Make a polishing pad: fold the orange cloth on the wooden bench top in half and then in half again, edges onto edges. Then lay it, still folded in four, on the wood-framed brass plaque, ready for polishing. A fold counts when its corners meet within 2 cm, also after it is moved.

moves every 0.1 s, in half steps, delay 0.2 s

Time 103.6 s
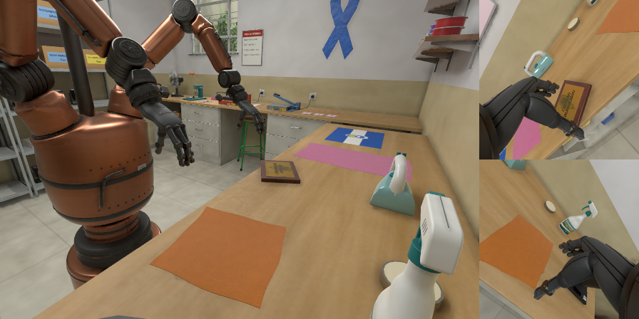C521 R461541371500600499583500445081t513490603i518589604m503590605r489590602e383444395 L508552476500600500416500555080t513510603i518411604m503411605r489410602e444448515

hold
Rm500499500
Ri498500500m500484499r500491501
Ri496500500m500463488r500464495
Ri496500500m501452468r502446473
Ri497500500m502463463r502456456
Rm502483472r502479460
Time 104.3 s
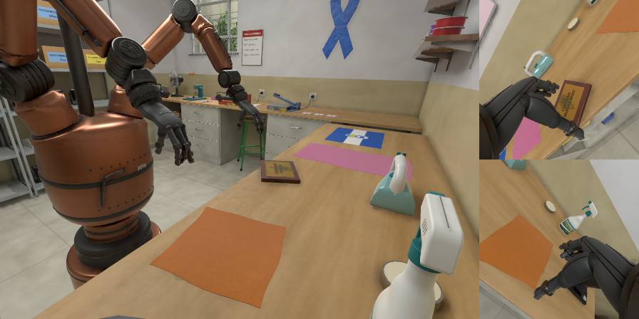C521 R461541371500600499583500445074t513490603i515589604m503563600r489567602e383444395 L508552476500600500416500555080t513510603i518411604m503411605r489410602e444448515

hold
Rm500499494
Rm500500496r500500497
Lm500501500
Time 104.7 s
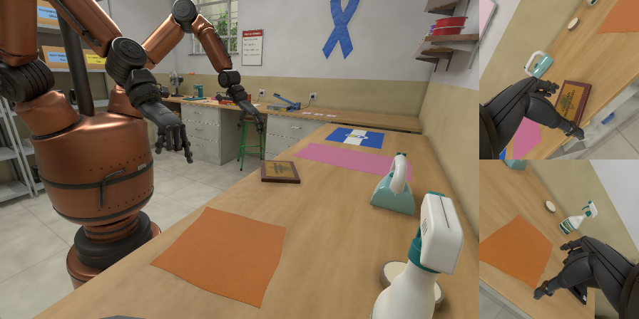C521 R461541371500600499583500445060t513490603i513589604m505537566r491534558e383444395 L508552476500600500416500555080t513510603i518411604m503411605r489410602e444448515

Li498500500m500516499r500509501
Li496500500m500537488r500536496
Li496500500m501547468r502554473
Li497500500m502536463r502545457
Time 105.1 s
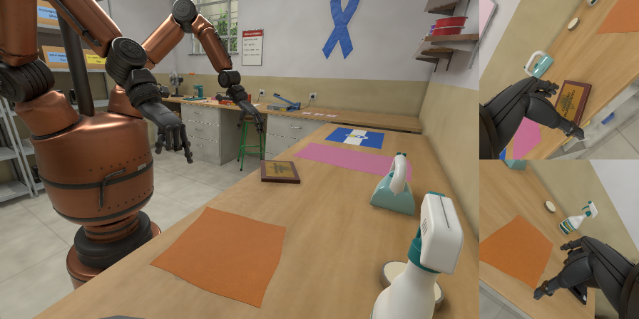C521 R461541371500600499583500445061t513489603i513589604m505537563r491534556e383444395 L508552476500600500416500555080t513510603i517411604m503414605r489412602e444448515

Lm502517472r502522461
hold
Lm500502494
Rt500501500i500499500 Lt500499500i500501500m500500496r500499496
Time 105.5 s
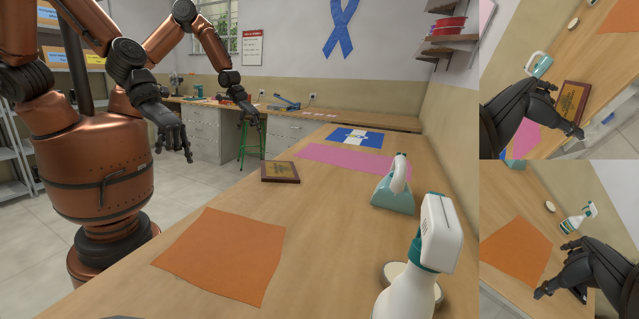C521 R461541371500600499583500445061t513489603i513589604m505537563r491534556e383444395 L508552476500600500416500555061t513510603i513411604m505463568r491467562e444448515

R506510492501498498500t500512501i500489501 L497508471497498501500t500488501i500511501
R513530480503496499500t500513501i500486501 L492520427497496503500t500486501i500514501
R518542469505494498500t500514501i500485501 L490526398497494503500t500486501i500515501
R521544467506492496500t500512500i500487500 L489528389497492501500t500488500i500513500
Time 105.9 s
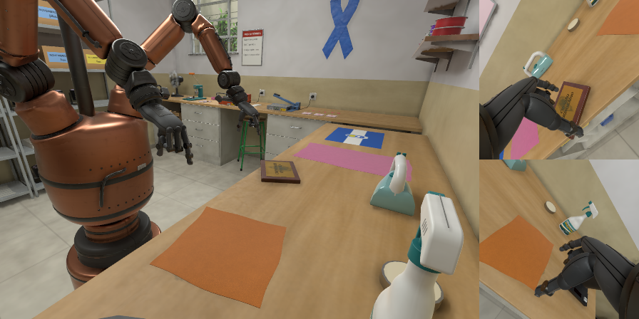C521 R462543370501600500584499446051t513496604i513582605m505537563r491534556e384445394 L508554471499600498416500554051t513504604i513418605m505463563r491466556e445448513

R520542469505492498500t500506500i500494500 L488528392496492500500t500495500i500506500r500500499
R519540471505492498500t500506500i500495500 L486526396495492502500t501484499i501515499m500500498r500500498
R521540472505492498500t500501500i500499500 L486526396495494502500t500496500i500504500m500500499r500500499
R522542470503492497500t500509499i500490499m500500498r500500499 L488528392495494502500t501484498i501515498m500500498r500500498
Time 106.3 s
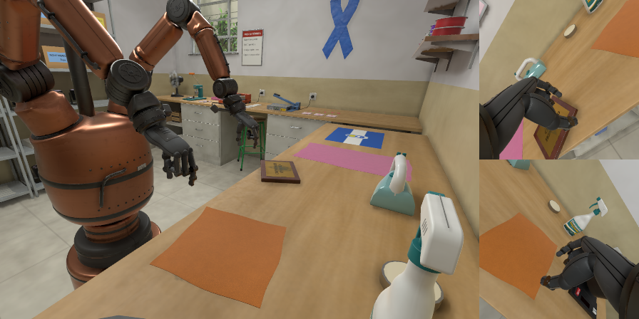C521 R467553363502600504587501451032t513508605i513568605m505537563r491534556e389453388 L505560448498600495413500549031t513492605i513432605m505463563r491466556e448451488

R521542467504494495500t500502500i500499500m500500499r501500500 L490528391497492503500t499503500i499495500m500500501r500500501
R521542472506492496500t500510499i500491499m500500499r500500499 L488528392497492503500
R520542469505492498500t500498500i500504500m500500501r500500501 L487528394495492502500
R518540469505494498500t500498500 L489528395495494502500
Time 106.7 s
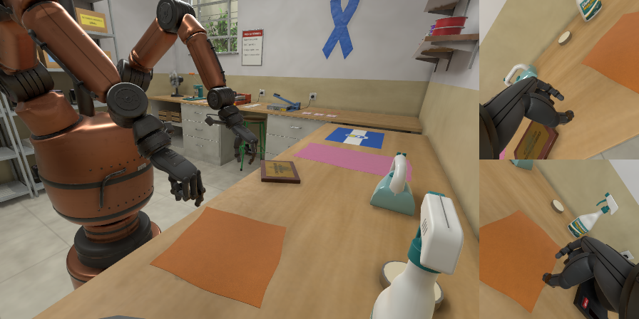C521 R471563356503600508590500456024t513513604i513563605m505537561r492534555e390465377 L503566423496600492410500544018t513482604i513440605m505463561r491466555e445458467

R522548470503494497500 L489536399495494502500
R522560468503492497500 L488550406496494500500
R522572470503494497500 L491564424497496501500
R517580470r500500499 L493576445
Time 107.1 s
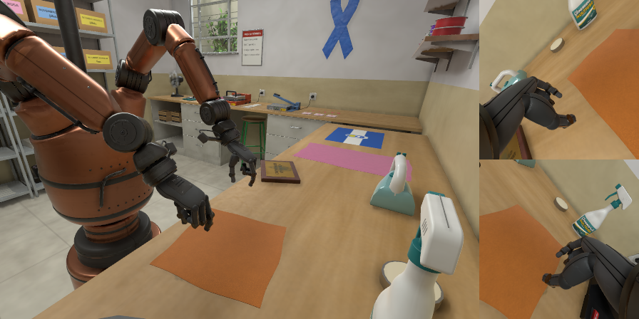C521 R476573350504599512592501461026t513513604i513566605m505537562r492534556e388482365 L500574400494599488408499539026t512488604i513434605m505463562r491466556e440469449

R516572478 L496572468
R513558484 L497558481
R508534491 L498534488
R502514496 L498514495
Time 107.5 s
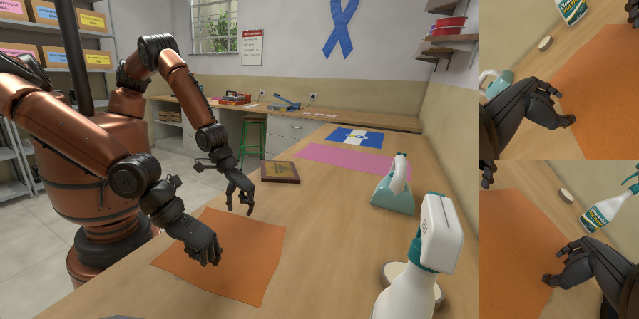C521 R480590344505599513593501462027t513512604i513566605m505537562r492534555e389504362 L499590389494599488408499538026t512488604i513434605m505463562r491466556e438486438

hold
hold
hold
hold
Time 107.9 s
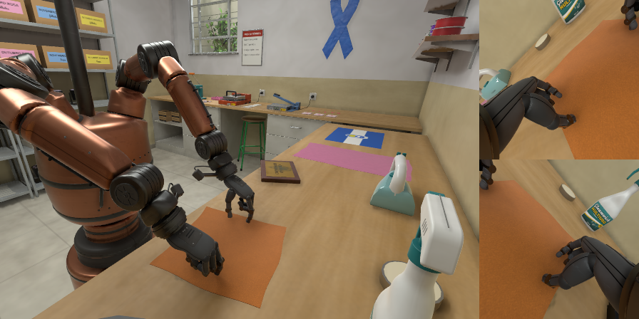C521 R480593343505599513593501462027t513512604i513566605m505537562r492534555e390510363 L499593388494599487408499538026t512488604i513434605m505463562r491466556e437491437

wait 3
L500500500
R500502500 L500504500
R501506503 L500506500
R501510503 L500506500
R499510502 L500508500
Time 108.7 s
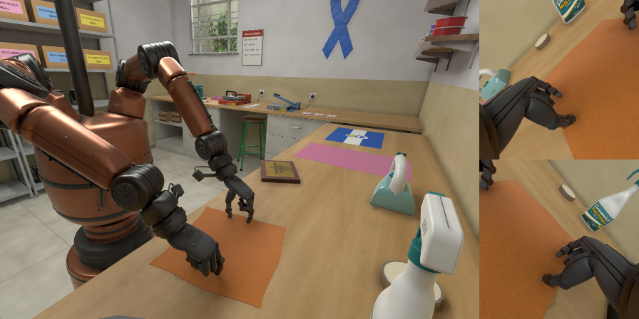C521 R480593343505599513593500462027t513512604i513566605m505537562r492534555e390511363 L499594388494599487408499538026t512488604i513434605m505463562r491466556e438491437

R499508502 L498508499
R499512502 L498508499
Ri499500501 L498510499
hold
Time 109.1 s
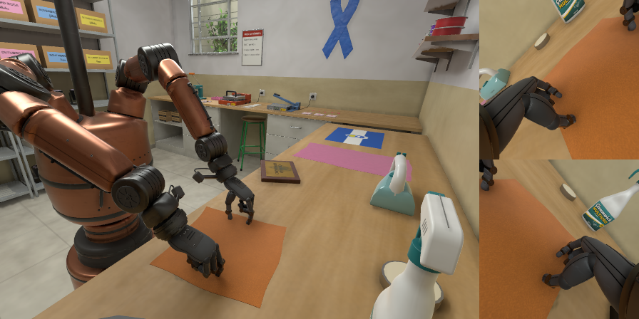C521 R481595343505599513593500462027t513512604i513566605m505537562r492534555e390512364 L499595388494599487408500538026t512488604i513434605m505463562r491466556e438493437

Lt501501501
Ri500501500 Li500499501
Rt500500501i500502500
Lt502501500
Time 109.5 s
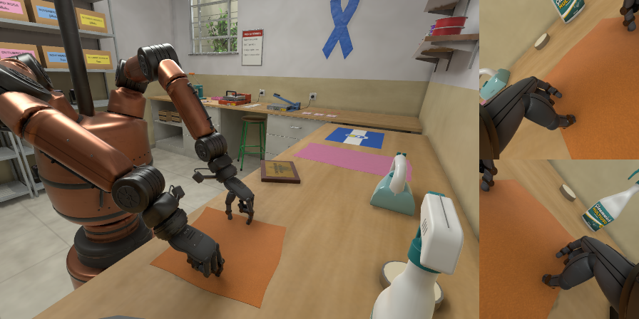C521 R481594343506599513593500462027t512512604i512565606m505537562r492534555e390512364 L499594388494599487408500538026t512488605i512434605m505463562r491466556e438493437

hold
hold
Rt501500500i500502500
Rt500505500i500495500 Lt500495500i500506500
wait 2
Rt500506500i500494500 L499510502t500495500i500507500
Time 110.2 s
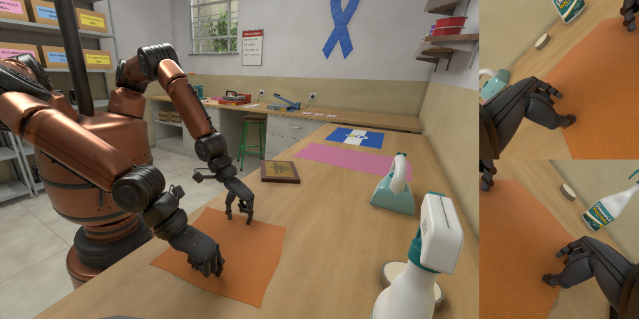C521 R481594343505599513593500462026t512512605i512566605m505537562r492534555e390512364 L499594388495599487408500538026t512488605i512434606m505463562r491466556e438493437

Ri500494500 Lt500495500i500508500
Ri500494500 Lt500495500i500508500
Rt500507500i500493500 Lt500495500i501509499
Ri500493500 Lt500495500i501510499
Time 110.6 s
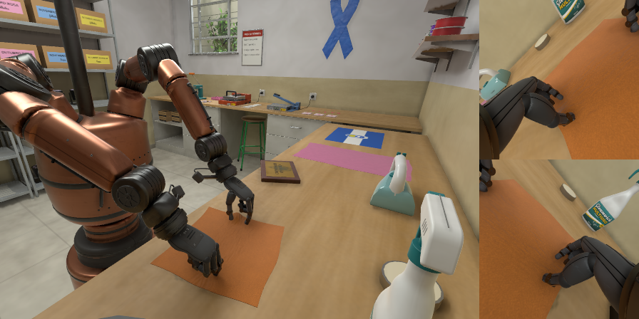C521 R481594343505599513593500462022t512514605i512561606m505537562r492534555e390512364 L499594388495599487408500538019t513483605i512439606m505463562r491466556e438493437

R498512499t500507499i500493499 L497512501t500494499i501509499
Rt500508499i501493499 Lt500494500i501507500
R500512500i501494500 Lt500494500i501506500
L499510502t500495500i501506500
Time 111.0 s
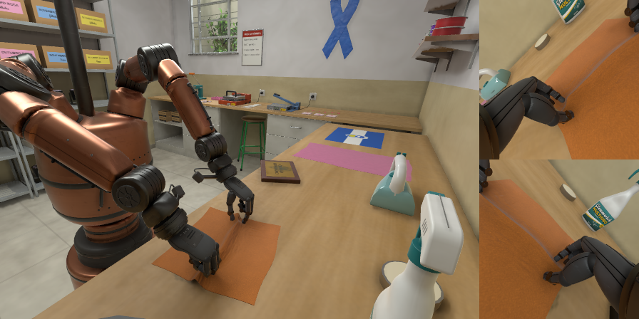C521 R481594343505599513593500462016t513517605i513554606m505537562r492534555e390512364 L499594388495599487408500538011t513480605i513448606m505463562r491466556e438493437

Rt499500500i501495500 Lt500494499i501507499
Rt500499500i501494500 Lt500493500i501507499
R497512501i501494500 Li501506498
R497514501i501495499 Lt500498500i501506498
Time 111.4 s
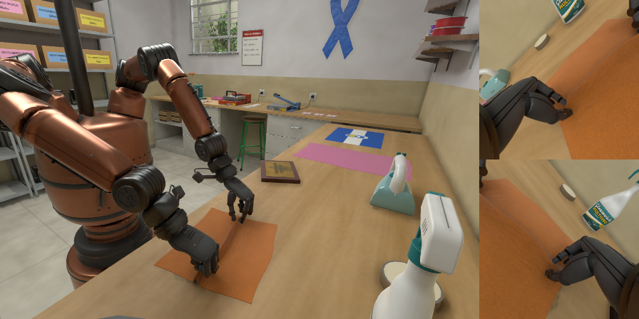C521 R481594343505599513593500462008t513521605i514548606m505537562r492534555e390512364 L499594388494599487408500538004t513475605i514454606m505463562r491466556e438493437

Ri501495498 Lt500490497i501509497m500500499r500500499
Ri500497499 Lt501480493i503516492m500500497r500500497
L499510502t502473490i504522488
Lt502474490m500500497
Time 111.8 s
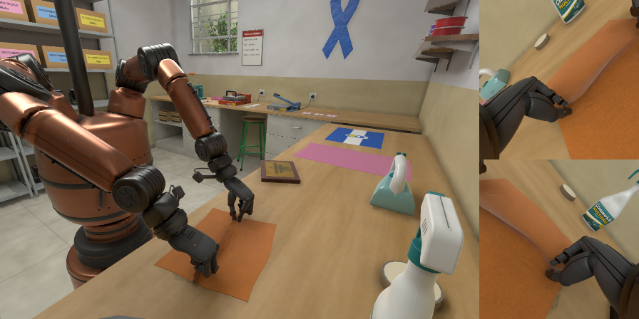C521 R481595343505599513593500462004t513522604i515541605m505537562r492534555e390512364 L499594388494599487408500538000t513473605i515460605m505463562r491466555e438493437

Lm500500497r500500498
Rt500502500i500502501 Lr500500498
Rt500510498i501495498m500500499r500500499 Lm500500497r500500498
Rt501518495i502487493m500500497r500500497 Lr500500498
Rt502522493i504482490 Lm500500498r500500498
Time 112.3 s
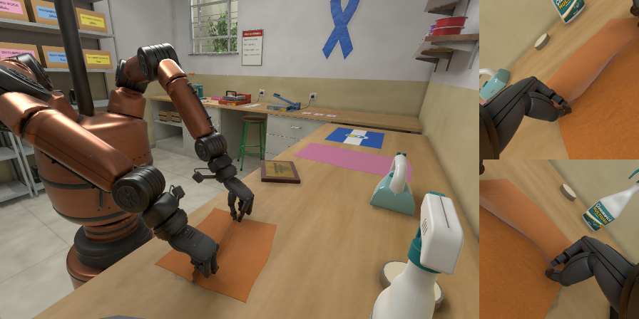C521 R481595343505599513593500462004t513522604i515540605m505537562r492534555e390512364 L499594388494599487408500538000t513471605i515459605m505463557r491466551e438493437

R500510500m500500497 L499512502m500500498r500499498
Ri503483491m500500497r500500498 Lm500500498r500499498
R500512500r500500498 L499510502m500500498r500499498
Rm500500497r500500498 Lm500499498
Rt502520493i504482490r500500498 Lr500499499
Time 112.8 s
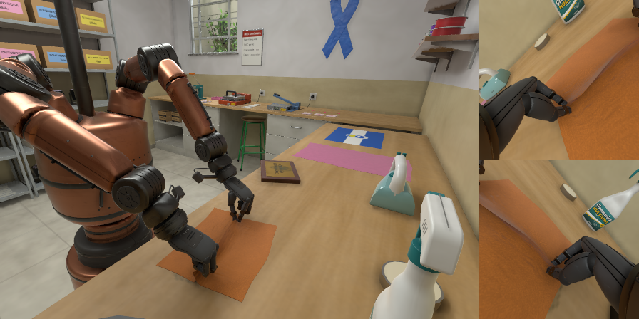C521 R480595343505599513593500462000t513526603i515538604m505537558r492534552e390512364 L499594388494599487408500538000t513471605i515459605m505463554r491465548e438493437

Rt502521493i504481490m500500497r500500498
Rr500501498
Rt502522493i504480489m500500498r500501498
Rt502523492m500501498
Rr500501499
hold
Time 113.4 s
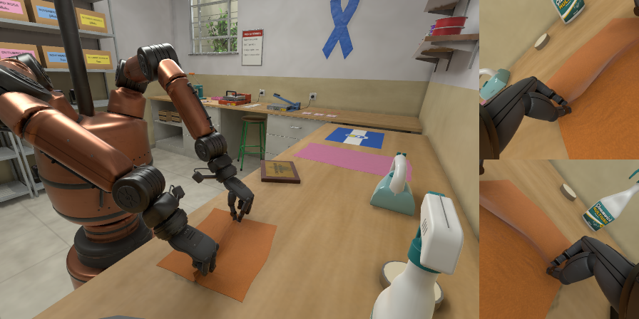C521 R481595343505599513593500462000t513526604i515538604m505537554r492535548e390512364 L499594388494599487408500538000t513471605i515459605m505462552r491464547e438493437

Rr500501499
R495500507 L496500509
R485480520500502500500 L488478519497502501500
R476454531500506500500 L481454529495504502500
R468436539500506500500 L478436536495506502500
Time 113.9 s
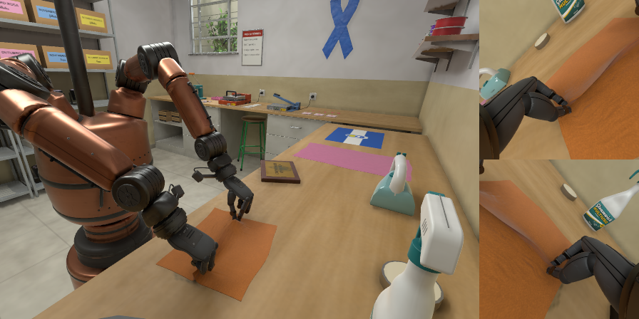C521 R480594345505599513592501462000t513527604i515538604m505538553r492536547e390511363 L498594389494599487408499538000t513471605i515459605m505462552r491464547e438492437

R466436538500506500500 L476438535497506503500
R471448531 L479448528497504503500
R475456528501504503500e532412568 L483454525497504503500
R472458534501506503500e548412597 L481456529497504503500
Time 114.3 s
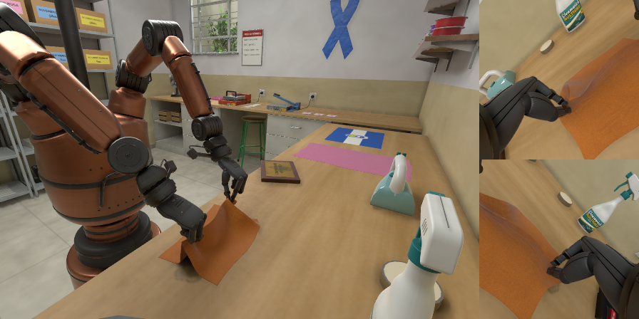C521 R474581352506599512591500458000t512527604i515538604m505538553r492536547e391487367 L493581396492598484409499542000t513471605i515459605m505462552r491464547e440476444

R467452540500506500500 L476454540495504502500
R459456545500506500500 L469458546494506504500
R449466552499508502500 L464466552494508504500
R446476560499508502500 L461476555494508504500
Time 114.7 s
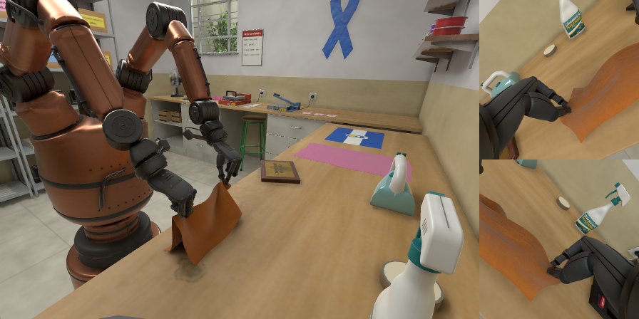C521 R469573359506599513590501456000t512527604i515538604m505538553r492536547e400468386 L489572402490598481410500544000t513471605i515459605m505462552r491464547e441464453

R447480562498508499500 L461482560491508505500
R446484564500508500500 L461484561491508505500
R446486566499510502500e494468574 L461484561492508503500
R454496556500508504500e496480559 L466496553495508507500
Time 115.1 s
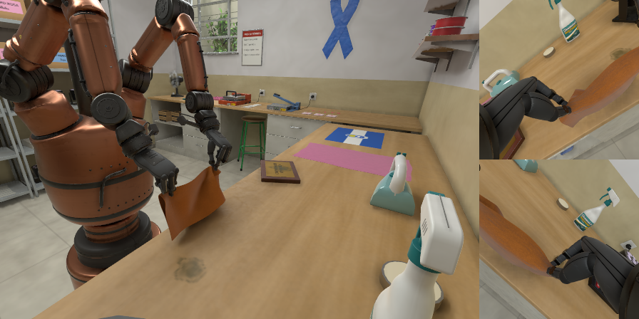C521 R457566372507599512587500451000t512527604i515538604m505538553r492536547e402457406 L481567414486596476413499549000t513471605i515459605m505462552r491464547e444456468

R472522540503506508500 L482522536500506511500
R498546521507504509500 L506546516503504512500
R525562493510502513500t503523492 L528560490505502513500
R542566474510500513500 L542566474507500514500
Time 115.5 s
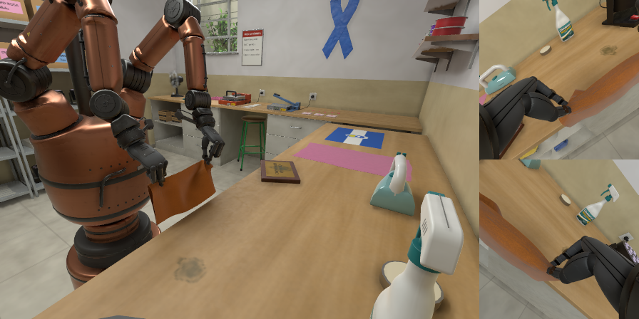C521 R448568385504599513584504445000t512527604i515538604m505538553r492536547e403453419 L474568425479594474416496554000t513471605i515459605m505462552r491464547e448454480

R547564466510500513500 L549564467510500513500
R551560468508498512500t503523491 L552558466510500513500
R554554465506498511500 L554554465507500509500
R554548466507500509500 L554550466505500509500
